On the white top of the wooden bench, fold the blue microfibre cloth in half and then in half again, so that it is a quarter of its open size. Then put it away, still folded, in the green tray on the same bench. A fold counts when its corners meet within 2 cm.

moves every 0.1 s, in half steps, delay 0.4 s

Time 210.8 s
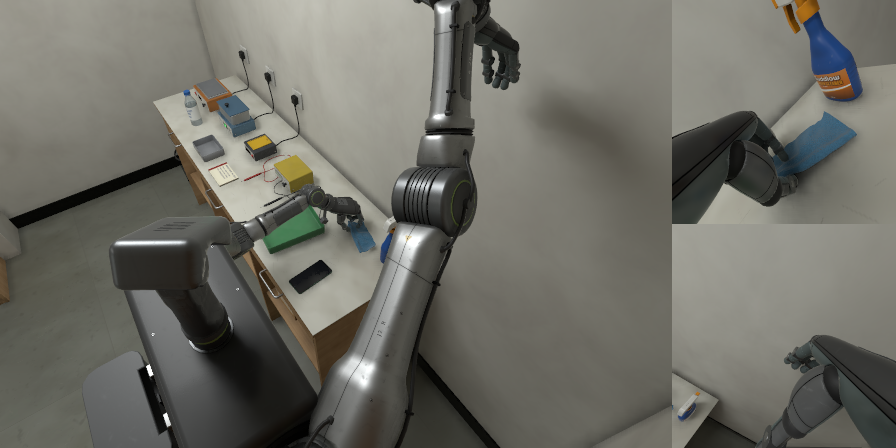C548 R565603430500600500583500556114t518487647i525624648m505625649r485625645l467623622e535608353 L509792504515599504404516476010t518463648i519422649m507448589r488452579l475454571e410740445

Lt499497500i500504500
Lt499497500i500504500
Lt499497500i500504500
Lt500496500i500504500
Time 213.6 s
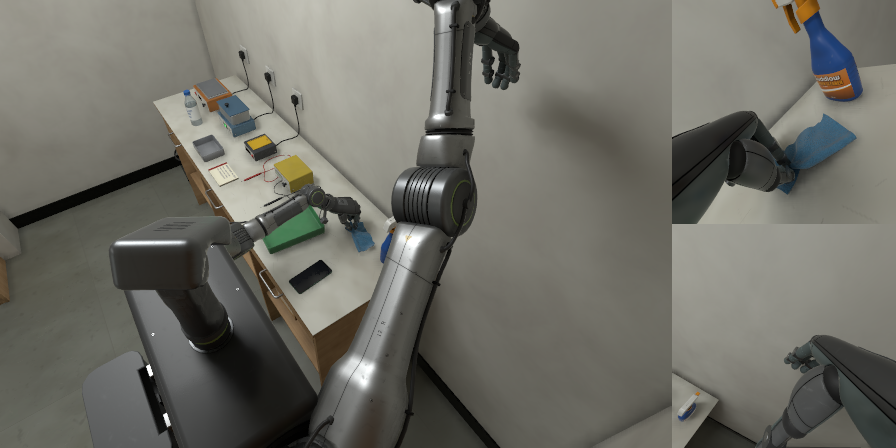C548 R565603430500600500583500556114t518487647i525624648m505625649r485625645l467623622e535608353 L509792504515599504404516476000t517453649i519437650m508447575r488450567l474451561e410740445

hold
hold
hold
hold
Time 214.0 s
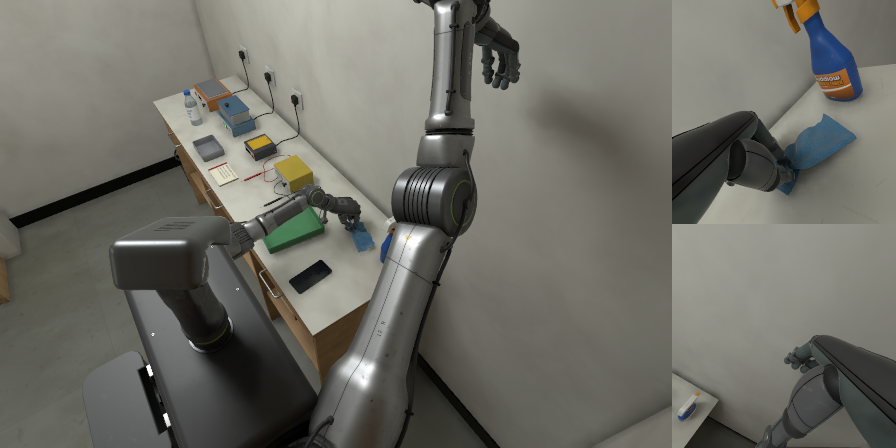C548 R565603430500600500583500556114t518487647i525624648m505625649r485625645l467623622e535608353 L509792504515599504404516476000t517453649i519437650m508446574r488449567l474450560e410740445

L500484496
L502468496
L503456494500500498500
L503452492500500496500
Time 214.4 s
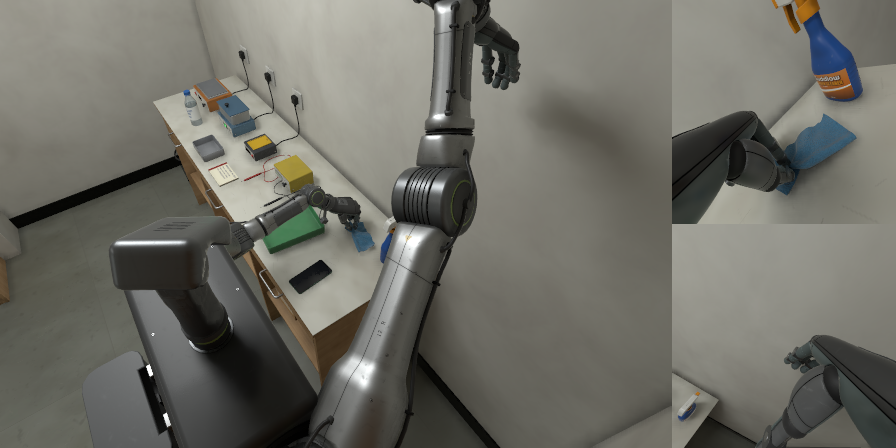C548 R565603430500600500583500556114t518487647i525624648m505625649r485625645l467623622e535608353 L509792504515599504404516476000t517453649i519437650m508446574r488449567l474450560e410740445

L501452490501500492500
L501454490503500492500
L501466492
L499480494500500496500
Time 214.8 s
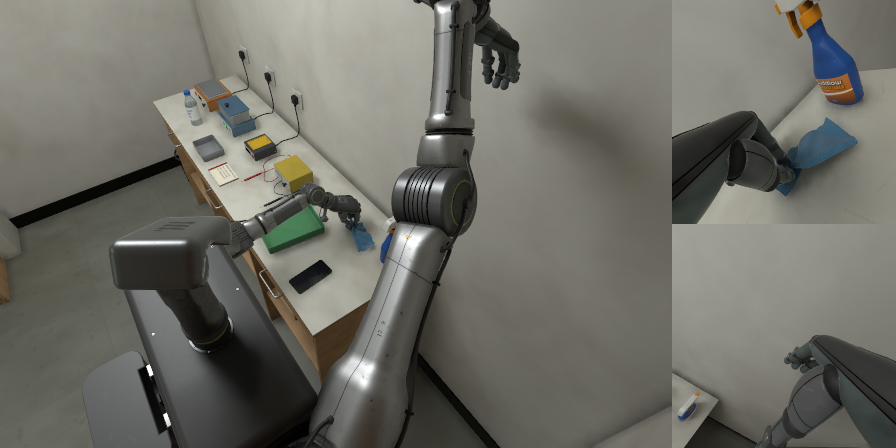C548 R565603430500600500583500556114t518487647i525624648m505625649r485625645l467623622e535608353 L510787504516599504404516476000t517453649i519437650m508446574r488449567l474450560e409739446

hold
hold
hold
hold
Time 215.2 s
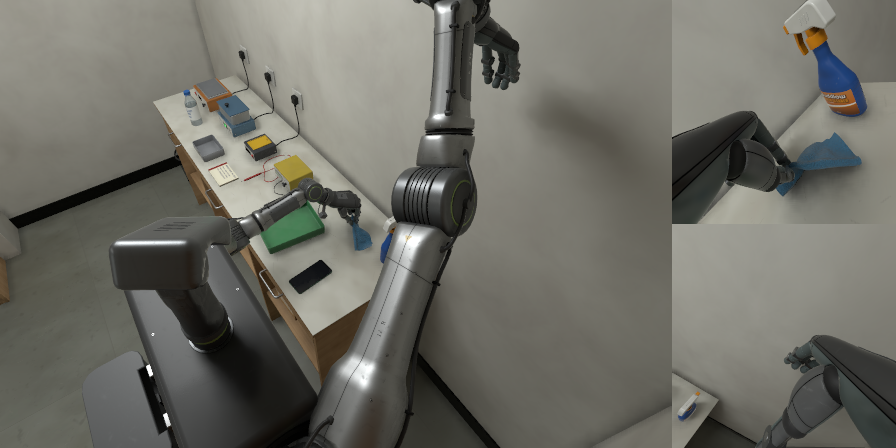C548 R565603430500600500583500556114t518487647i525624648m505625649r485625645l467623622e535608353 L510782503519598505405520476000t517453649i519437650m508446574r488449567l474450560e407738446

L495496495504496486500
L489494491510492471500
L483496488513488459500
L482494486514486455500
L480498485514486453500
